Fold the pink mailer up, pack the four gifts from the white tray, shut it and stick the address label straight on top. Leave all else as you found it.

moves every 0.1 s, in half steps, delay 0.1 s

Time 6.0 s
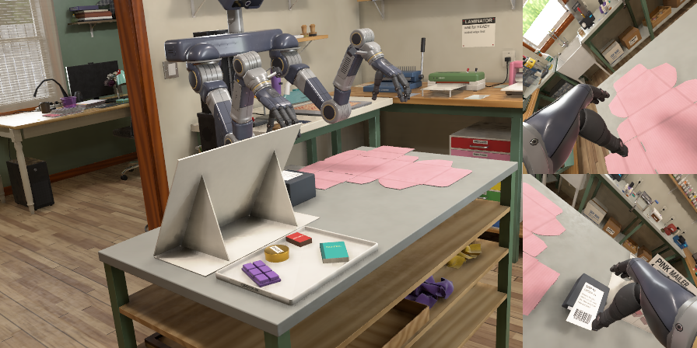C515 R505578658500600500570500429096t515488623i521606624m504606625r487607622l472604602e469595705 L600571733500600500430500571096t515512623i521394624m504394625r487393622l472396602e559586781

Lm500503500
Li498500500m500520498r500513502l500503502
Li496500500m500547483r501546492l502524507
Li495500500m502556459r502561468l506556494
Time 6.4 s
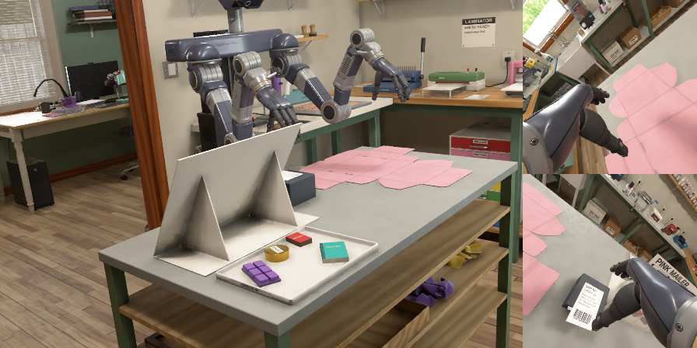C515 R505579658500600501570500429096t515488623i521606624m504606625r487607622l472604602e469595705 L601571733500600500430500571096t515512623i520394624m504407624r488401623l472398603e559586781

Lm502540454r502550450l507561465
Li498500500m502516467r501521456l504539454
Lr501505475l502510464
Lm500500496l500500488
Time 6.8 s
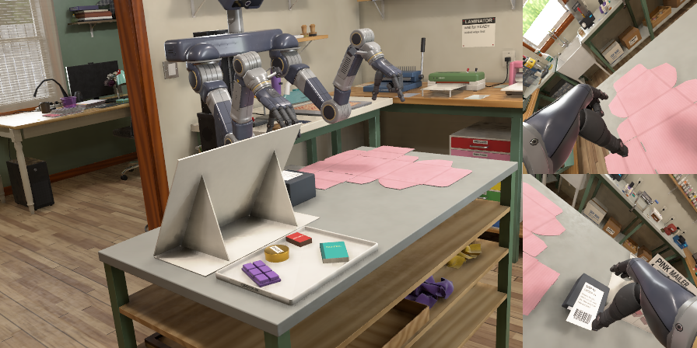C515 R505579658500600500570500429096t515488623i521606624m504606625r487607622l472604602e469595705 L601571733500600500430500571071t515512623i516396624m506456577r489460573l478463569e559586781

Lr501500496l501500497
Rm500497500 Lm500500499l501500498
Ri498500500m500480498r500487501l500497502
Ri496500500m501453483r500460494l502476507
Ri495500500m502444459r502439468l506444494
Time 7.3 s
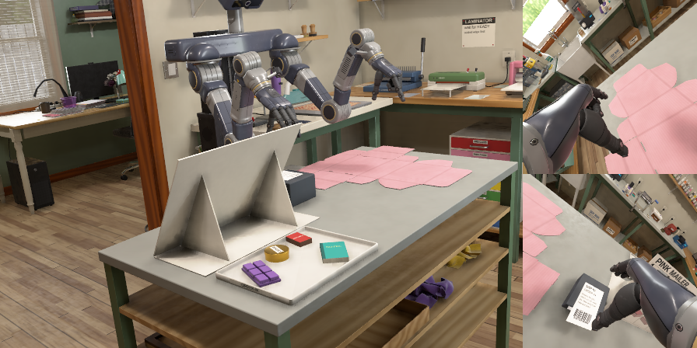C515 R505579658500600501570500429096t515488623i521606624m504600625r487604622l472604603e469595705 L601571733500600500430500571072t515512623i516395624m506456574r490460566l479462561e559586781

Rm502460454r503449451l507439465 Ll500499499
Ri498500500m501484467r502475452l504461454
Rm501497486r501495473l502490464
Rl500500488
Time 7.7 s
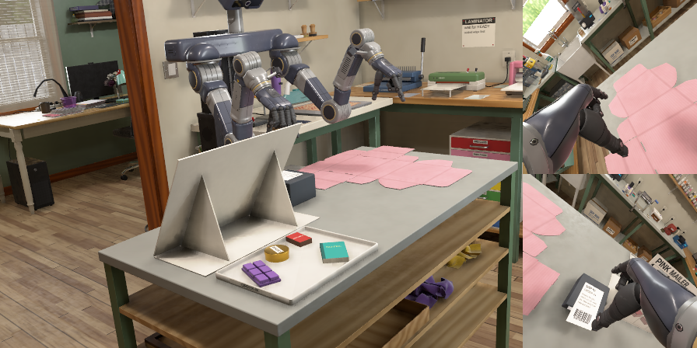C515 R505579658500600500570500429071t515488623i516604624m506544579r490540576l479538575e469595705 L601571733500600500430500571072t515512623i516395624m506456574r490460566l479461560e559586781

R500500502t500501500i500498500l501501495 Lt500498500i500501500
R521512513500484498500t500505501i500496501 L505516510498514500500t500495501i500504501
R552530529500464496500t500506501i500495501 L515538521496534498500t500494501i500505501
R568540540500454494500t500509501i500492501 L522552529494544498500t500492501i500509501
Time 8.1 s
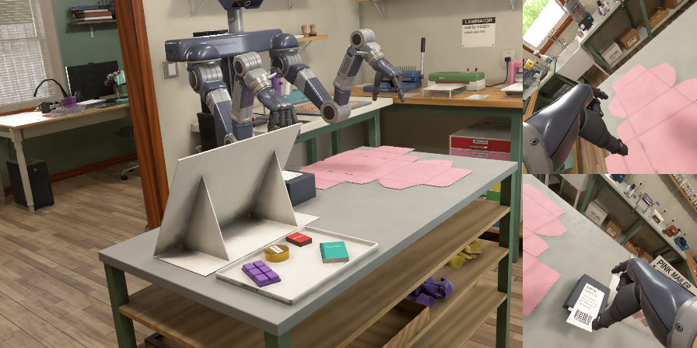C515 R507580659501600500574500432069t515490623i516603624m506544575r490540566l479539561e469595706 L601572733500600499433500574069t515510623i516396624m506456574r490460566l479461560e559587782

R571544544498452494500t500504501i500495501l500500499 L524556531494544500500t500496501i500506501
R566544542498452494500t500512502i500488502m500500498r500500499l500500498 L522556531494544500500t500488502i500512502m500500499r500500498l500500499
R564544540500452492500t499505500i499495500m500500499r500501500l500500499 L518554531494546498500t500495500i500505500m501500500r499500500l500501500
R564542540500452492500t500507497i499491492r500500501 L518552529494546498500t500493497i499509491m500500501l500501500
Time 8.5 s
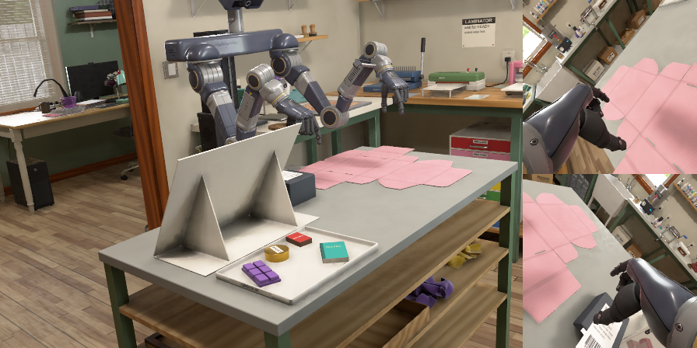C515 R523589668504600500593497463056t515498625i516595626m506544574r490540566l479539560e469600712 L606584739499600495462504592056t515502625i516406626m506456574r490460566l479461559e559594791

R564542542500452494500t500506491i500494489m500500501r500500501l500500501 L520550527494544498500t500494491i499507488m500500501r500500501l500500501
R564542542500452494500t500509486i500495491 L520552527494544498500t500490485
R564542542498452492500t500504492i500496491 L520556527494546498500t499496492i500504491
R566542540498452492500t500505491i500496492 L517556525494544498500t500495491i501504492
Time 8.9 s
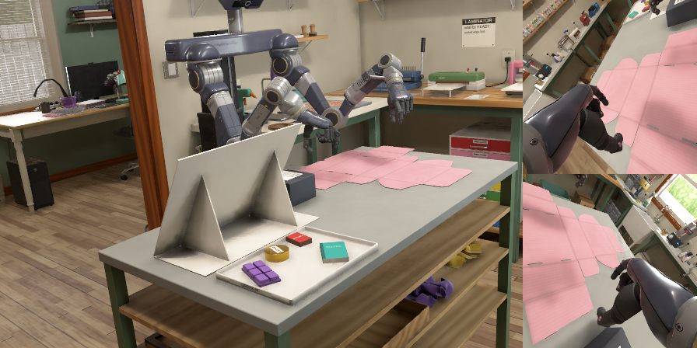C515 R538599677508600503600492500039t515509617i515584617m506544574r490540566l478539560e470601715 L611596745498600491496509600039t515490617i515417615m506456575r490460566l479461560e560596798

R566544536500454494500t501506493i501496493 L515556523494542498500t501494494i501504494
R566550528500460494500i501496496 L521560515496538498500t501494494i501505497
R567556514500468494500i501496499 L528564504496530500500
R562566493500478496500t500502499i500497499r500500499l501500499 L535570488498520500500t500498499i501504499m500500499r500500499l500500499
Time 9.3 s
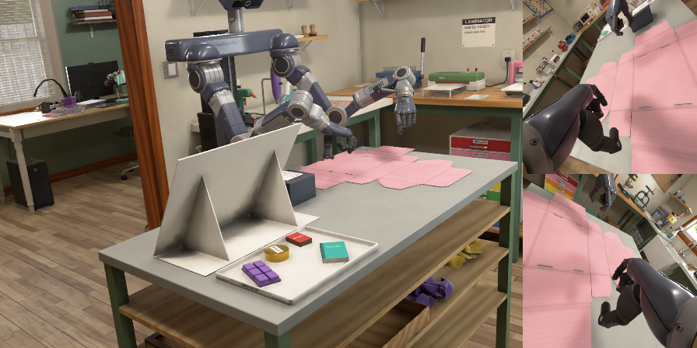C515 R553610685511599505593488534029t516516607i516578608m506544574r490540566l478539560e474599715 L615610749496599488528513595029t516483608i516422608m506456575r490460566l479461560e564595802

R553576475500486496500t500501500i500499500l501500500 L541576476500512498500t500500499i500501500r499500500
R531556476i500499500 L529556480t500499500r499500500
R509520489 Lr500500501
L498498500r501500500l501500500
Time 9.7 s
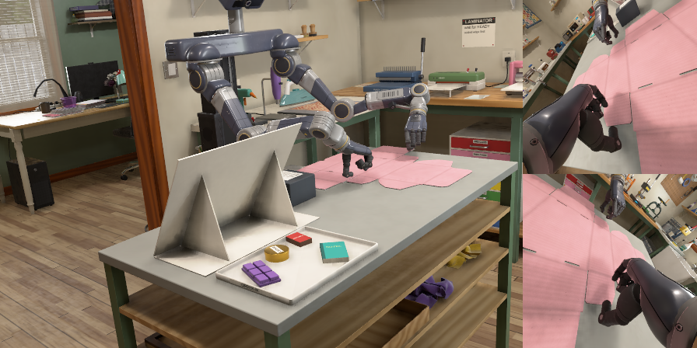C515 R565625682512599507588486546027t516518607i516576608m506544574r490540566l479539559e480593712 L623625746493599488539514591026t516482606i516425607m506456574r490460566l478461559e569589801

L494496502
hold
R498500498
hold
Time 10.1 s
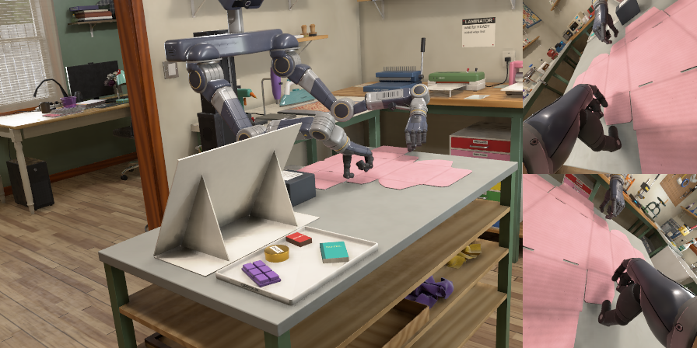C515 R565625682512599507588486545026t516518607i516575608m506544574r490540566l479539560e480593712 L623625746494599487538514591026t516481607i516425607m506456574r491460566l479461559e569589801

R496498496 L498496498
R496498498
hold
hold
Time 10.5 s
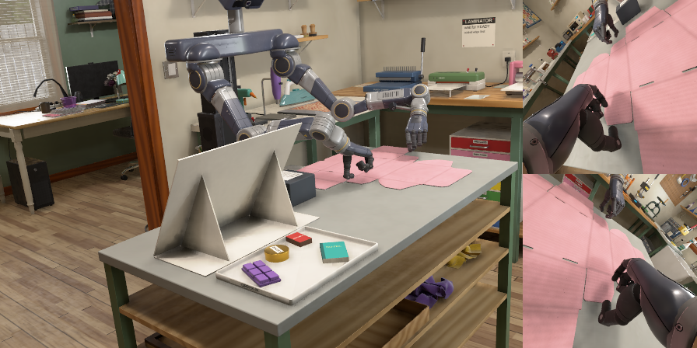C515 R565625681512599507588486545026t516518607i516575608m506544574r490540566l479539560e480593712 L623625745494599487538514591026t516481607i516425607m506456574r491460566l479461559e569589801

R496514498 L498512494498500500500
R494528496500500502500 L497522490
R496526500 L496520492
R500518504 L494516494
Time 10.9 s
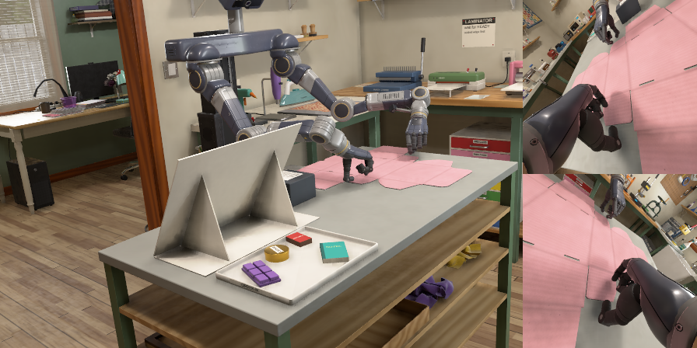C515 R565628681512599507588486545026t516518607i516575608m506544574r490540566l479539560e480593712 L623628744494599487538515591026t516481607i516425607m506456574r491460566l479461559e569589801

R505510510 L492508494
R509504514 L488500493
R509504514 L490500493
R509502514 L489498491
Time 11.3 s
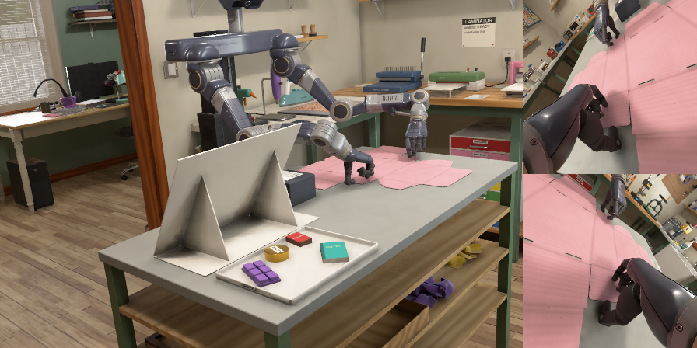C515 R566630682511599506588487545027t516518607i516575608m506544574r490540566l479539560e480593712 L622630743495599487538514591026t515482607i516425607m506456574r491460566l479461559e568590800

R509496514t501502500 L489492491t502499499
R507488514t502503499 L489486491
R507478514t502505498 L487476491t503496498
R509468518t503506497 L485466489t503495497
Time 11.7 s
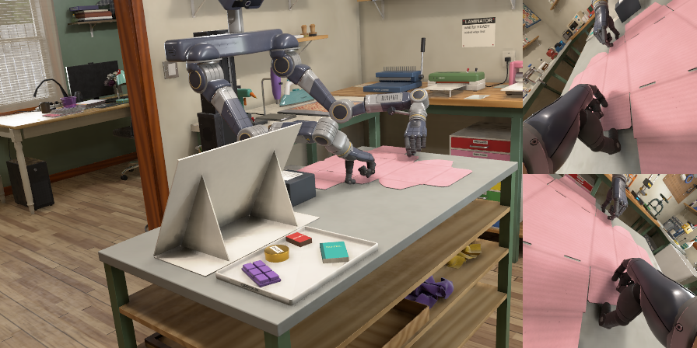C515 R567629683511599506588488545030t514515608i516575608m506544574r490540566l479539560e481593713 L622629742495599487538514591029t515485608i516425607m506456574r491460566l479461559e568590800

R513458523 L481458483t503494497
R518456529t504507496 L477454475t504494496
R526460537t505508496 L468456466t504494496
R537466544 L462466458t504495497
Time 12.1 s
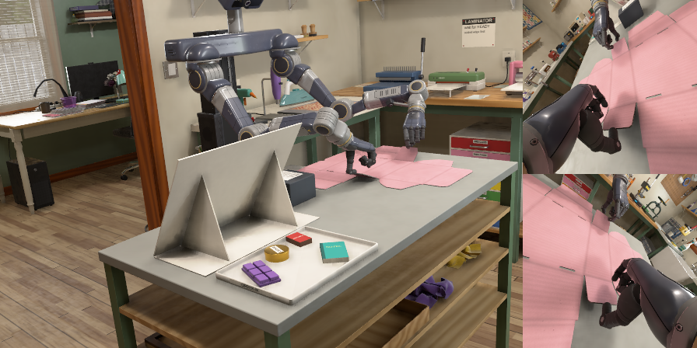C515 R569619685512599506588487545027t514518606i516575608m506544574r490540566l479539560e483591712 L619618739495599487538514591026t516482606i516425607m506456574r491460566l479461559e568589797

R545480554t505504498 L457480452t502498499
R547494557 L455492452
R541516552500500500500t503499501 L459512456t499502501
R530536540t502497502 L466530464t499503501
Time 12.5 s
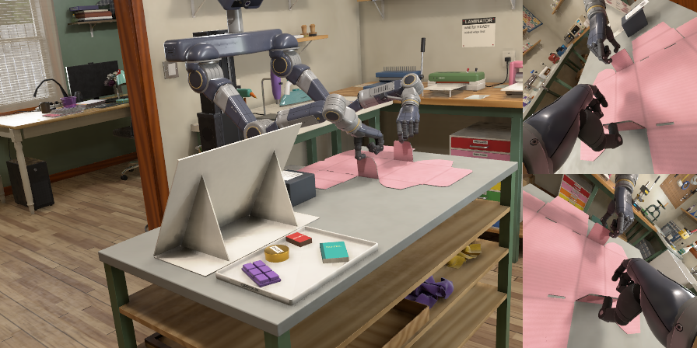C515 R577613695512599506588487545020t518524603i516575608m506544574r490540566l479539560e488588714 L611613730495599487539514591022t519477604i516425607m506456574r491460566l479461559e564590794

R518544527t500497502 L473544478t499503501
R507552516t499497502 L479552489t499502501
R502550508t498497501 L488552495t499502501
R502542502t497498501 L496546498t498501501m500500501
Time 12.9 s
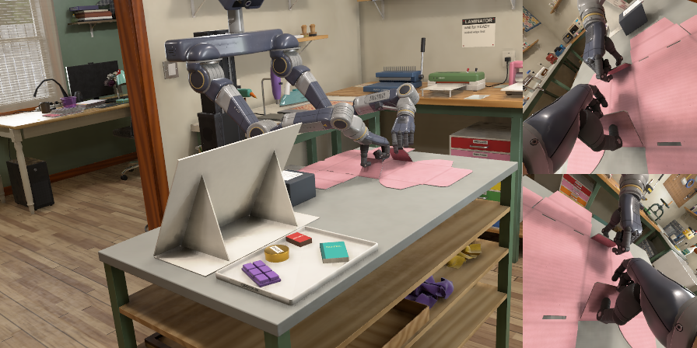C515 R582623701511599506588487545024t519520606i516575608m506544574r490540566l479539560e488590718 L606622725494599487538514591025t518480606i516425607m506456573r491460566l479461559e560594793

R502530500 L498530500t500501500
R498518500t498499501 L496516502t499501500
R496514500t498499501 L496510500t499501501
R498510500t497496501i500502499 L498506500t500505502i500498499
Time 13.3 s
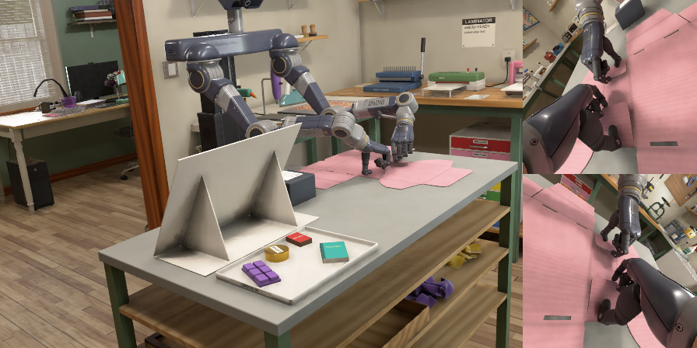C515 R583629701512599506588487545025t517519606i516576608m506544574r490540566l479539560e488591719 L605628724495599487538514591025t516480606i516424608m506456574r491460566l479461559e558595794

R498494500t497495502 L502486502
R494468500t498497501i500500499 L502462506t500503501i500501500
R480428499i500498500 L497428518i500502500
R462402502t500501500 L490404539t500498499
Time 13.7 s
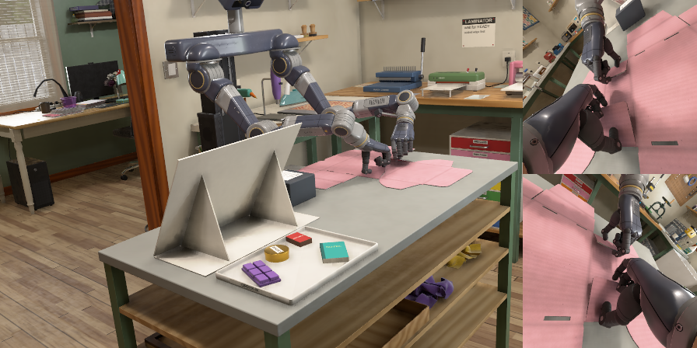C515 R583626701511599506588487545030t515516607i516577607m506544574r490540566l479539560e488591719 L606625725494599487538514591030t516484607i516423607m506456574r491460566l479461559e559595794

R439414511t501502500 L481416561
R419442519 L474444578t500498499
R407476523t501502499 L467478590t500499500
R399500528 L461502598500502502500
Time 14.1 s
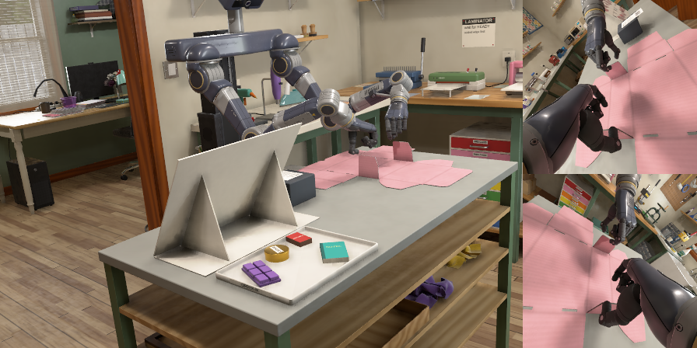C515 R571609703512599506588486545027t515518607i516575607m506544574r490540566l479539560e483595719 L602609737495599486538515591027t516482606i516425607m506456574r491460566l479461559e559597797

R392514532 L460510604
R388520536 L458510609e470536572
R390530540 L456526607e467536594
R396540540 L458544601e455532593
